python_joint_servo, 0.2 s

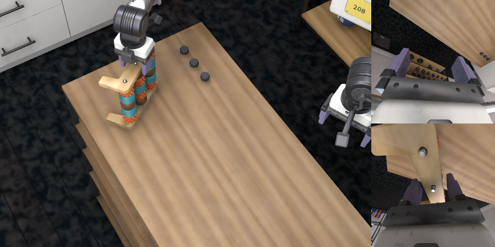R joints 77 66 -75 84 84 -93 6, 535 -503 203, 0 0 -100, -19 98 0, 56. L joints 92 24 -65 96 94 -115 73, 508 89 385, 0 0 -100, 0 -100 0, 94. Torso joints 356. Camera 1292 206 1516, -44 -31 -85, -58 81 0
right.servo_j([1.347, 1.160, -1.308, 1.465, 1.474, -1.620, 0.102])
right.gripper.move(0.056)
left.servo_j([1.599, 0.419, -1.139, 1.673, 1.648, -2.009, 1.277])
left.gripper.move(0.094)
torso.move(0.356)

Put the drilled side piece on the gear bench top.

right.servo_j([1.347, 1.161, -1.308, 1.467, 1.474, -1.619, 0.102])
right.gripper.move(0.028)
